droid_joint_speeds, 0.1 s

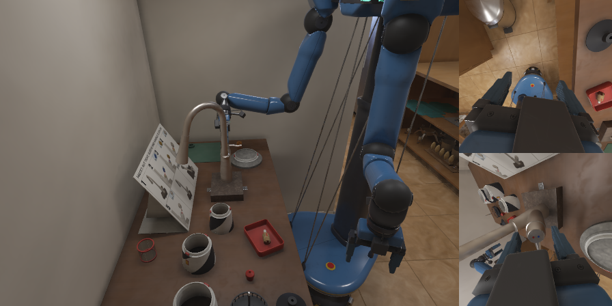R joints 18 9 94 46 -100 8, 515 -193 173, 20 68 -71, -20 -68 -71, 64. L joints 50 7 102 0 -110 1, 331 520 146, 0 0 -100, 78 -62 0, 94. Torso joints 727. Base. Camera 803 867 780, -24 -82 -51, -95 30 -4

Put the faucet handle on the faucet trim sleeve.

[0.21, 0.07, 0.07, 0.04, -0.24, -0.04, 0.00, 0.00, 0.00, 0.00, 0.00, 0.00, 0.00, 0.00, 0.000, 0.000, 0.000, 0.00]
